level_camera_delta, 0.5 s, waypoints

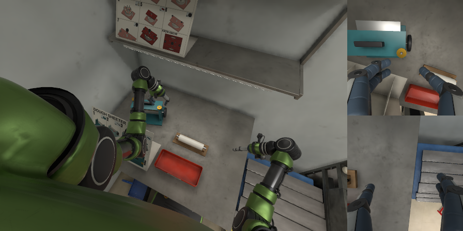R 426 805 261, 8 98 16, 96 -3 -27, 126, tips 0 -75 146, 12 74 147, -12 74 147. L -89 715 551, 2 100 4, 98 -1 -19, 59, tips 0 39 145, 12 -38 147, -12 -38 147. Base. Head 26 57. Camera 1808, 0 84 54, 100 0 0

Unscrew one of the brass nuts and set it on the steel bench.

R500500500 L490528526495500502499t500500500i500500500m500500500 B500500500 E499500
